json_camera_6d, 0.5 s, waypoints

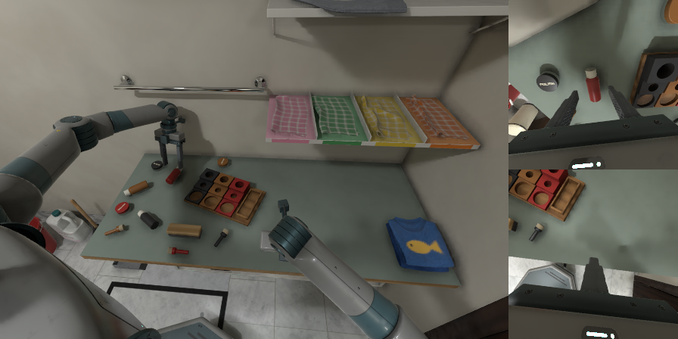R 89 243 726, 6 40 92, 99 5 -9, 0. L -388 -25 1116, -7 87 48, 95 21 -24, 73. Base. Camera 834, -3 -71 -71
{"right": {"position": [0.089, 0.243, 0.726], "rotation": [0.084, -0.917, 0.390, 0.995, 0.054, -0.088], "gripper": 0.000}, "left": {"position": [-0.388, -0.025, 1.116], "rotation": [0.314, -0.439, 0.842, 0.947, 0.208, -0.245], "gripper": 0.073}, "base": [0.000, 0.000, 0.000]}

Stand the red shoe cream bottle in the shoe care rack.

{"right": {"position": [0.089, 0.243, 0.726], "rotation": [0.084, -0.917, 0.390, 0.995, 0.055, -0.087], "gripper": 0.000}, "left": {"position": [-0.386, 0.019, 1.153], "rotation": [0.314, -0.439, 0.842, 0.947, 0.208, -0.244], "gripper": 0.066}, "base": [0.000, 0.000, 0.000]}
